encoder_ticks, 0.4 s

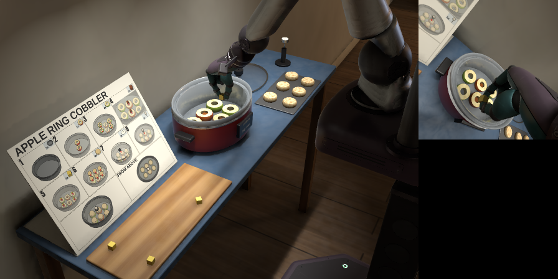R joints -48 30 -39 127 25 -4 -7, 475 54 197, -1 -17 -98, 100 -4 -1, 4, tips 15 32 125, 16 58 126, 7 45 65, -10 42 58, -22 41 52. Torso joints 779. Base. Camera -172 1027 890, 47 -66 -59, -82 -57 -2
1497,2394,1608,3493,2330,1998,1967,4,15,32,125,16,58,126,7,45,65,-10,42,58,-22,41,52,779,0,0,2048

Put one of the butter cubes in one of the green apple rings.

1982,2377,1924,3430,2094,1961,1927,0,16,42,122,17,49,123,7,45,65,-11,42,58,-21,41,53,779,0,0,2048
